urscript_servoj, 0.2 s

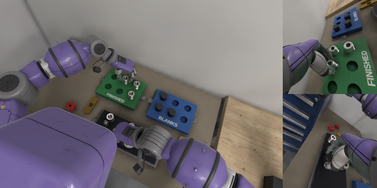R joints 142 43 -104 127 100 -44 1, 390 1 55, 0 0 -100, 16 99 0, 25, tips 15 25 124, 24 65 125, 6 67 125, -10 42 56. L joints 126 35 -91 65 113 -61 -37, 654 128 48, 0 0 -100, -47 88 0, 23, tips 14 -27 124, 24 -63 126, 6 -65 126, -10 -43 55. Torso joints 330. Camera 262 -84 709, 46 15 -87, 42 -91 7
servoj([2.4830, 0.7435, -1.8181, 2.2175, 1.7485, -0.7658, 0.0216]) # right
rq_move(188) # right
set_thumb([0.015, 0.025, 0.124]) # right
set_index([0.024, 0.065, 0.125]) # right
set_middle([0.006, 0.067, 0.125]) # right
set_ring([-0.010, 0.042, 0.056]) # right
servoj([2.2036, 0.6099, -1.5821, 1.1381, 1.9742, -1.0678, -0.6431]) # left
rq_move(195) # left
set_thumb([0.014, -0.027, 0.124]) # left
set_index([0.024, -0.063, 0.126]) # left
set_middle([0.006, -0.065, 0.126]) # left
set_ring([-0.010, -0.043, 0.055]) # left
set_torso([0.330])

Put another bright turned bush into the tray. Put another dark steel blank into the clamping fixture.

servoj([2.4931, 0.7423, -1.8016, 2.2108, 1.7754, -0.7845, 0.0101]) # right
rq_move(180) # right
set_thumb([0.015, 0.024, 0.124]) # right
set_index([0.024, 0.067, 0.125]) # right
set_middle([0.006, 0.069, 0.125]) # right
servoj([2.2002, 0.6147, -1.5877, 1.1515, 1.9619, -1.0505, -0.6179]) # left
rq_move(191) # left
set_thumb([0.014, -0.026, 0.124]) # left
set_index([0.024, -0.065, 0.126]) # left
set_middle([0.006, -0.066, 0.125]) # left
set_ring([-0.010, -0.043, 0.056]) # left
